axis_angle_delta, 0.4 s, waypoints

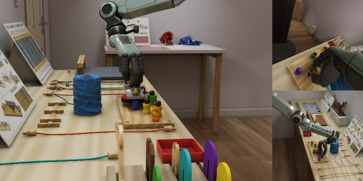R 625 -8 83, 0 0 -100, -53 85 0, 36, tips 19 29 148, 31 83 151, 8 84 149, -13 49 80. Camera 514 1229 318, 7 -97 -21, -100 -8 1

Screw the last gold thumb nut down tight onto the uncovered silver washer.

position: 0.0 0.0 0.0; rotation: -0.34 -0.77 -0.54 0.1; gripper: 2.2; thumb: 0.0 0.4 0.0; index: 0.0 -1.0 -0.1; middle: 0.0 -0.9 0.0; ring: 0.0 0.0 0.0
